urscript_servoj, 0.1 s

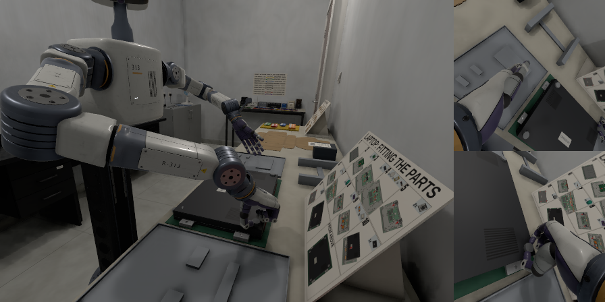R joints 67 47 -89 83 89 -35 -20, 606 -190 18, 2 2 -100, 63 77 3, 10, tips 18 29 107, 18 63 108, 7 45 70, -10 41 63, -22 40 56. L joints 6 77 -29 127 52 -43 129, 465 256 110, 30 -81 -50, -54 -58 61, 30, tips 56 -104 74, 27 -143 97, 4 -154 102, -18 -145 97, -40 -123 85. Torso joints 720. Base. Camera 688 -690 380, -31 90 -30, 94 33 3
servoj([1.1731, 0.8129, -1.5608, 1.4502, 1.5530, -0.6154, -0.3536]) # right
rq_move(229) # right
set_thumb([0.018, 0.029, 0.107]) # right
set_index([0.018, 0.063, 0.108]) # right
set_middle([0.007, 0.045, 0.070]) # right
set_ring([-0.010, 0.041, 0.063]) # right
set_little([-0.022, 0.040, 0.056]) # right
servoj([0.1064, 1.3502, -0.5018, 2.2128, 0.9157, -0.7424, 2.2466]) # left
rq_move(177) # left
set_thumb([0.056, -0.104, 0.074]) # left
set_index([0.027, -0.143, 0.097]) # left
set_middle([0.004, -0.154, 0.102]) # left
set_ring([-0.018, -0.145, 0.097]) # left
set_little([-0.040, -0.123, 0.085]) # left
set_torso([0.720])
set_base([0.000, 0.000, 0.0000])

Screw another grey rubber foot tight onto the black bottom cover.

servoj([1.1732, 0.8096, -1.5628, 1.4499, 1.5488, -0.6151, -0.3477]) # right
rq_move(218) # right
set_thumb([0.018, 0.027, 0.106]) # right
set_index([0.017, 0.066, 0.108]) # right
set_ring([-0.010, 0.041, 0.062]) # right
set_little([-0.021, 0.040, 0.056]) # right
servoj([0.1072, 1.3499, -0.5021, 2.2117, 0.9174, -0.7426, 2.2450]) # left
set_thumb([0.057, -0.104, 0.074]) # left
set_middle([0.004, -0.153, 0.103]) # left
set_ring([-0.018, -0.145, 0.098]) # left
set_little([-0.040, -0.122, 0.085]) # left
